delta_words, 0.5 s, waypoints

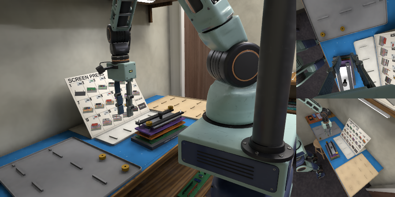R -103 267 786, 0 100 0, -77 0 64, 38. Base. Camera 430, -1 28 96, 100 5 0

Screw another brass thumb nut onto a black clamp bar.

R left 74 down 34 near 73 ccw 63 B500500500
